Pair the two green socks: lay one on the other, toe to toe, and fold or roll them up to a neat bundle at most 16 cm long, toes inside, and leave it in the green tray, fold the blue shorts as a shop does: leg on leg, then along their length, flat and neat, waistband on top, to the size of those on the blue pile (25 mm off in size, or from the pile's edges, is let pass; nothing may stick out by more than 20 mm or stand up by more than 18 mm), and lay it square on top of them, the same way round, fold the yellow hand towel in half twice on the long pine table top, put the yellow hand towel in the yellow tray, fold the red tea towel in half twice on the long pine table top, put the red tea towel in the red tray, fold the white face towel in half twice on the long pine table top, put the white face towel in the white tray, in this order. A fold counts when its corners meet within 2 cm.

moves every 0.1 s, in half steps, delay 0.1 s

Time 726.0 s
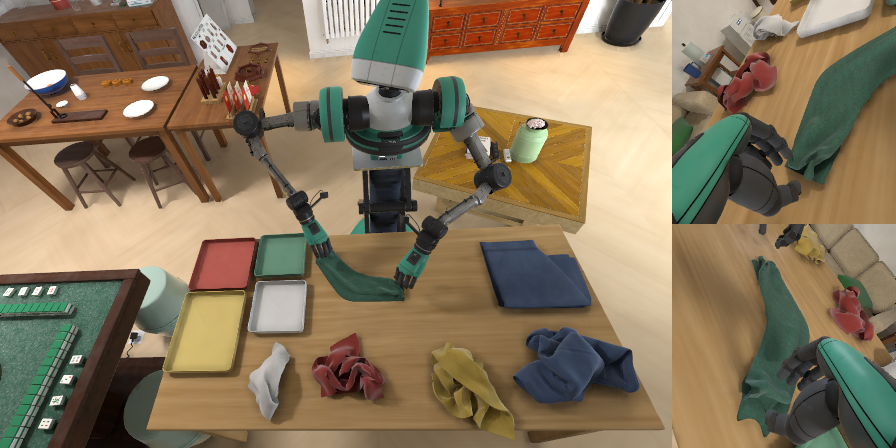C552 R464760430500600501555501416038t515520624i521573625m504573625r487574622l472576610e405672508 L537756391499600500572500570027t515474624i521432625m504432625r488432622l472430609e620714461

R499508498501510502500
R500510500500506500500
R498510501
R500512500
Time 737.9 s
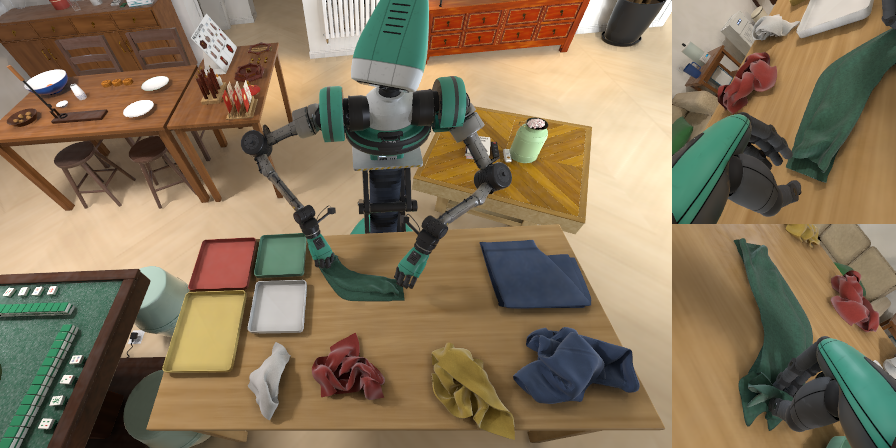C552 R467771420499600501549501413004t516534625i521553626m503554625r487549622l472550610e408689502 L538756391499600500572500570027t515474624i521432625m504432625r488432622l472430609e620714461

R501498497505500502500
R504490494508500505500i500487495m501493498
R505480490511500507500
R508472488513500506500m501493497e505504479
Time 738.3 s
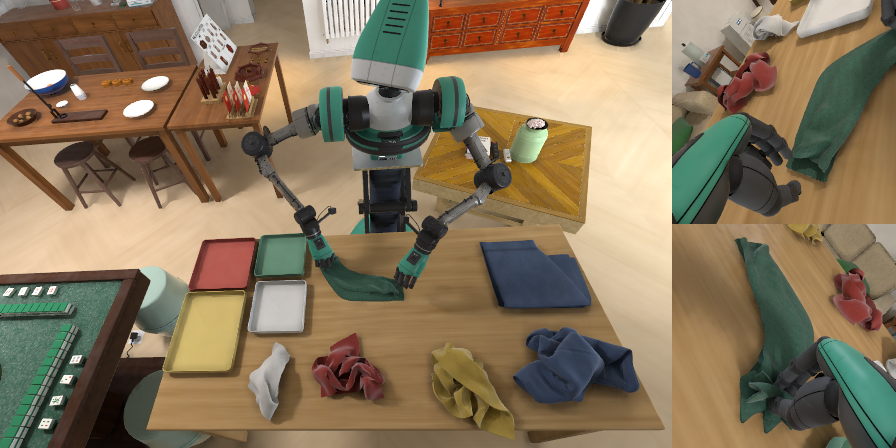C552 R467770420498600504549505413004t516535625i521553626m503554625r487548622l472549610e408690501 L537756391499600500572500570027t515474624i521432625m504432625r488432622l472430609e620714461

R510470488511500507500t501524490i498485494m501492496
R508472488511500507500
R505480492508500505500
R505486496505500502500
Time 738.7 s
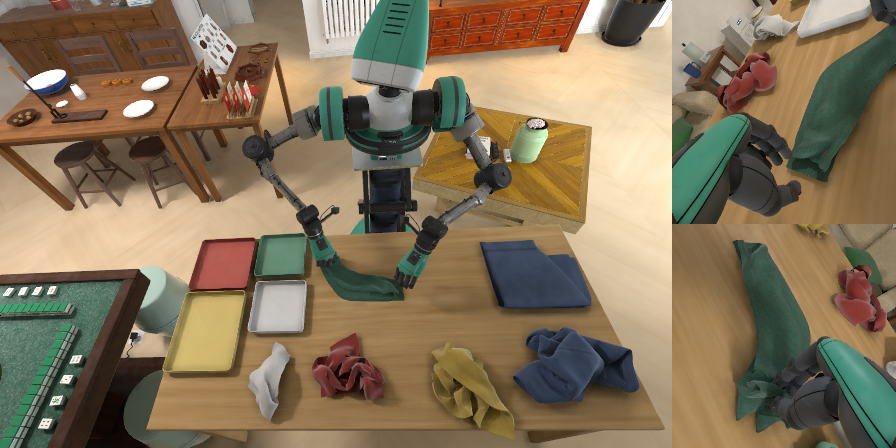C552 R469765418493599512548514413003t517536625i523554626m504554626r488548622l472549610e410692497 L538756391499600500571500570027t515474624i521432625m504432625r488432622l472430609e620714461

R502492499503500501500
hold
Rt501524491
hold
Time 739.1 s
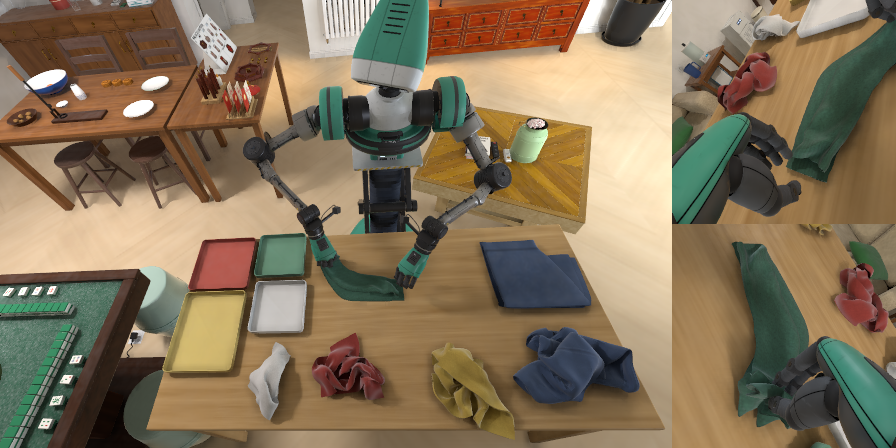C552 R469763417492599515548517414003t517536625i523554626m504554626r488548622l472549610e410693495 L537756391499600500572500570027t515474624i521432625m504432625r488432622l472430609e620714461

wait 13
R503498497503500501500
R506496493505500502500
R508492486508500504500
R512490481511500507500
R516488475514500510500
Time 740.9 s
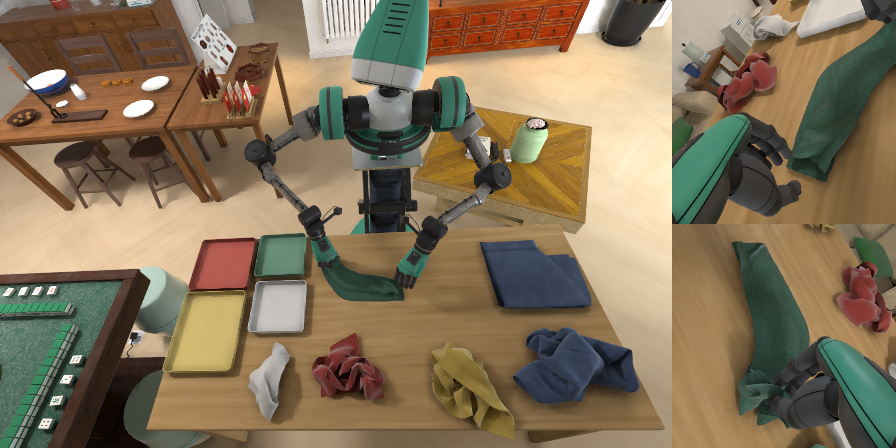C552 R470762416490598518547521414003t517536625i523554626m504554626r488548622l472549610e412695493 L537756391499600500572500570027t515474624i521432625m504432625r488432622l472430609e620714461

R520490473517500511500
R521494471517500511500
R522498473517498511500
R523504475519498510500
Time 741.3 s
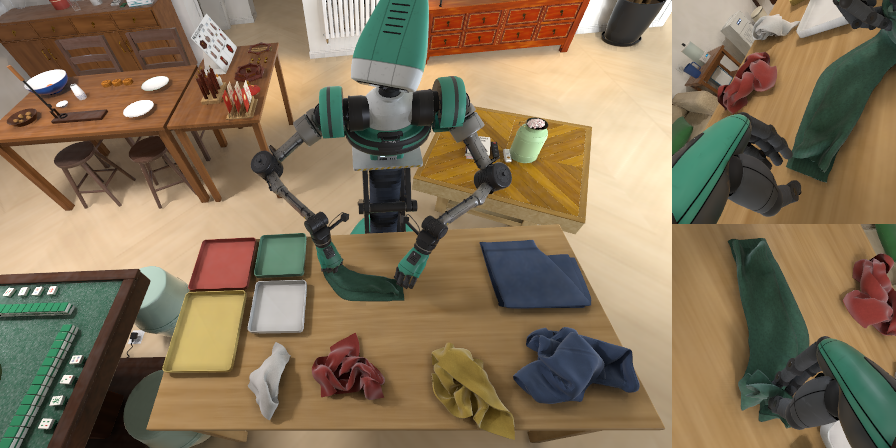C552 R474760410484594530545534418003t517536625i523554626m504554626r488548622l472549610e418701483 L537756391499600500571500570027t515474624i521432625m504432625r488432622l472430609e620714461

R521510475517498511500
R521516475517498511500
R519520476517498511500
R516522479514496510500
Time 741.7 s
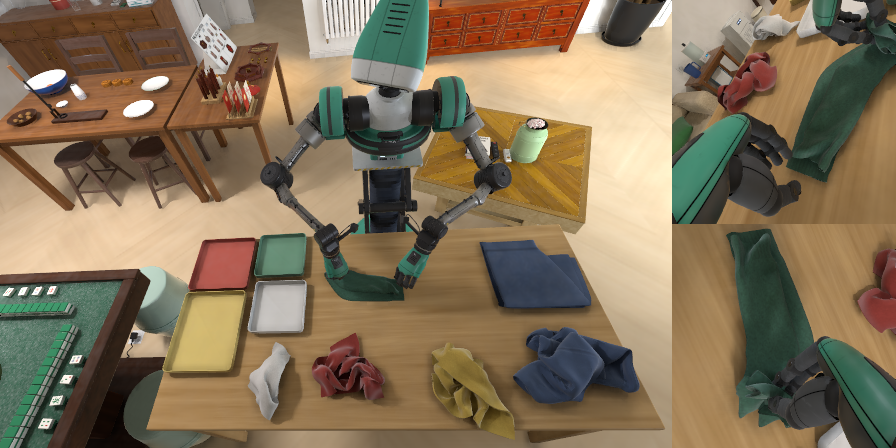C552 R478762406476588542544548424003t517536625i523553626m504554626r488548622l472549610e428705471 L537756391499600500572500570027t515474624i521432625m504432625r488432622l472430609e620714461

R513522484509496507500
R510516492506498504500
R507508495503498503500
R503504497
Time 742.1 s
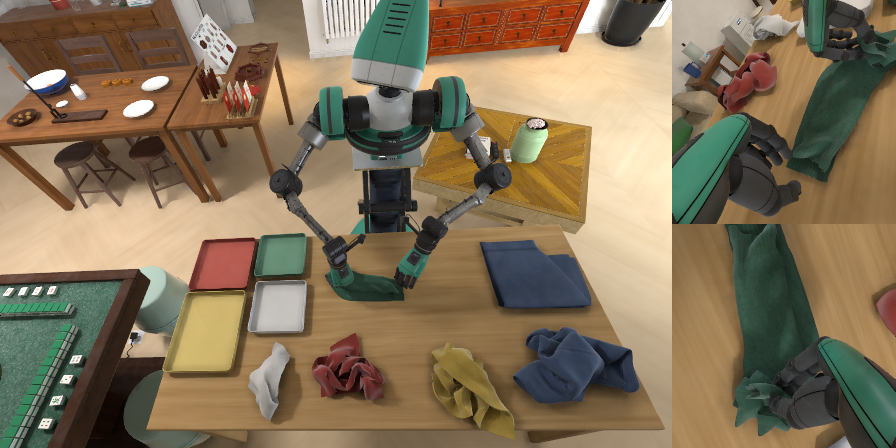C552 R480766402471582549542557429003t517536625i523553626m504554626r488548622l472549610e436707465 L537756391499600500571500570027t515474624i521432625m504432625r488432622l472430609e620714461

hold
hold
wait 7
Rt500518493i497491496m501497497r499504500l500504500
Rt499503498i498503499m500506499r499511500l499510501
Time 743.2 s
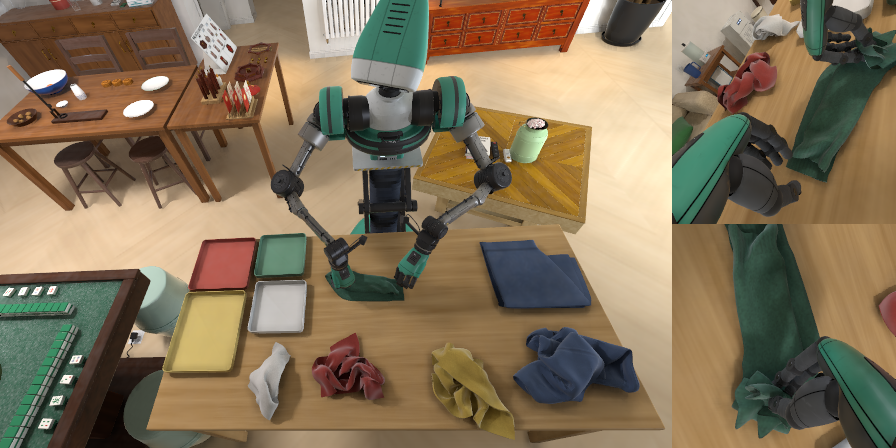C552 R481767402470582549542557430003t517536625i523553626m504554626r488548622l472549610e437707464 L537756391499600500572500570027t515474624i521432625m504432625r488432622l472430609e620714461

Rt498492499i499512499m500513499r500514499l499517501
Rt498489500i499513499m500512500r500516500l500516500
Rt499488500i499512499m500510500r501511500l501511499
Rt499495500i499505500m500504500
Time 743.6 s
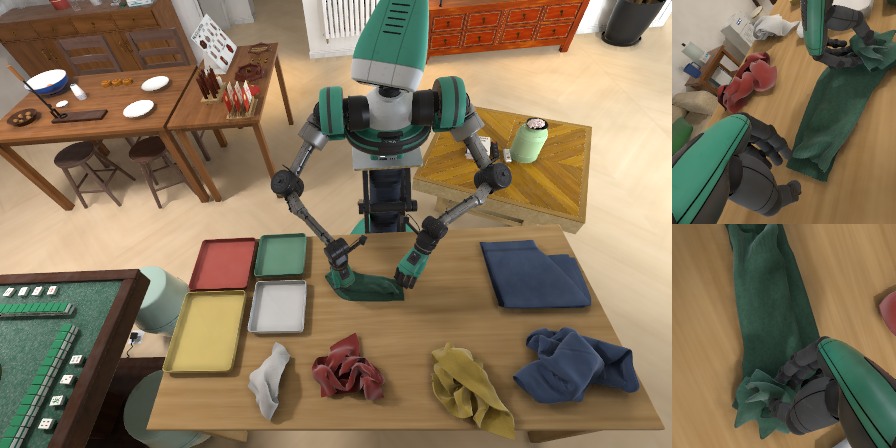C552 R481767402470582549542557430018t515531624i522563625m504564625r487561621l471564611e437707464 L537756391499600500572500570027t515474624i521432625m504432625r488432622l472430609e620714461

Rt500499500m500501500
Rm500499500r500501500
Ri500499500
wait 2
R500494500499500498500
R500486500497500497500
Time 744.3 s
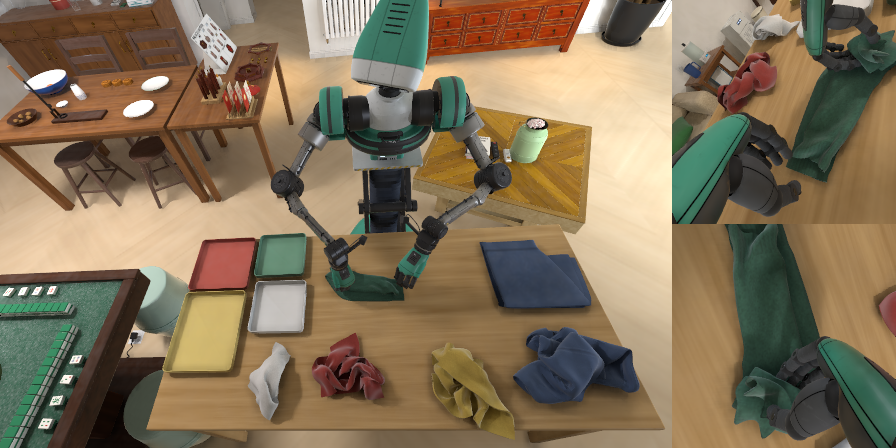C552 R481767402470582549542557430027t515526624i521567625m504568625r488568622l472569610e437707464 L537756391499600500572500570027t515474624i521432625m504432625r488432622l472430609e620714461

R500474500494500496500
R501464502492500495500
R497460503486500492500
R494462507483500489500
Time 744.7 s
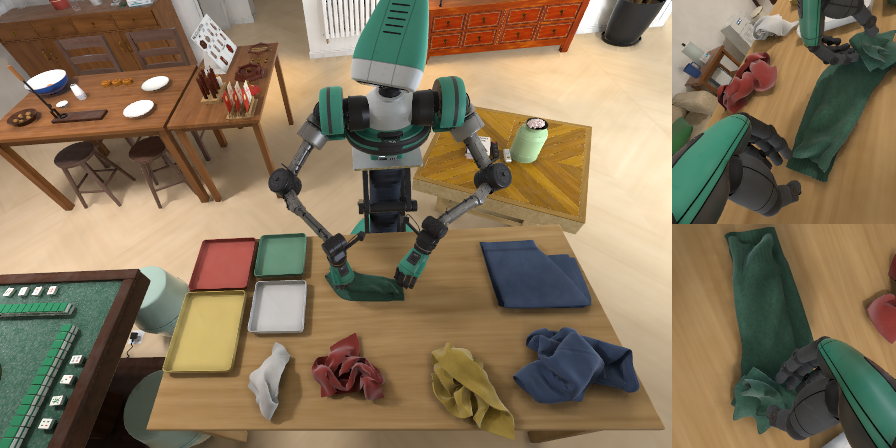C552 R481762402472585545544553428027t515526624i521567625m504568625r488568622l472569610e434706465 L537756391499600500572500570027t515474624i521432625m504432625r488432622l472430609e620714461

R492464512480500486500
R487468518477498485500
R484472525477496485500
R481478529477496483500
